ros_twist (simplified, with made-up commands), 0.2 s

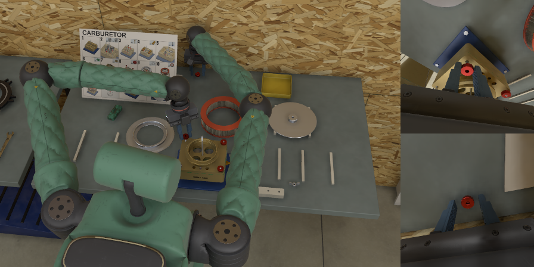R 1022 53 21, 0 0 -100, -11 99 0, 42. L 559 -2 129, -18 -13 -97, 58 -82 0, 23. Base. Camera -575 -334 1512, 63 15 -76, 21 -98 -2

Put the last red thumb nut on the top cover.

right_twist: {linear: {x: -0.001, y: 0.000, z: -0.002}, angular: {x: 0.00, y: 0.00, z: 0.00}}
right_gripper: {position: 0.042}
left_twist: {linear: {x: -0.001, y: -0.001, z: -0.022}, angular: {x: 0.00, y: 0.00, z: 0.00}}
left_gripper: {position: 0.014}
cmd_vel: {linear: {x: 0.000, y: 0.000}, angular: {z: 0.00}}
